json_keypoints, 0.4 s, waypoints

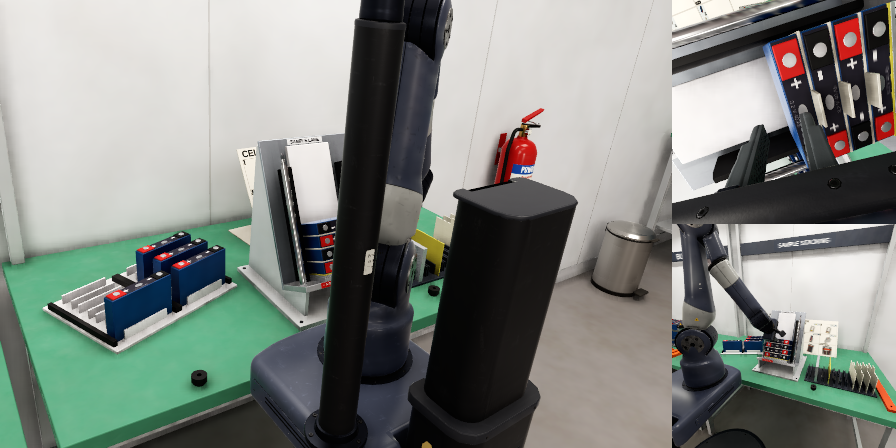R 372 -196 241, 82 -3 -57, -57 2 -82, 33. Base. Camera -506 548 704, 71 -58 -40, -60 -80 8
{"arm": {"points": [273.3, -193.4, 310.2, 386.7, -196.9, 262.9, 356.3, -196.0, 219.6]}, "base": [0.0, 0.0, 0.000]}

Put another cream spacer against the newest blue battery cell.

{"arm": {"points": [269.6, -193.3, 313.4, 382.9, -196.7, 265.8, 352.4, -195.7, 222.6]}}
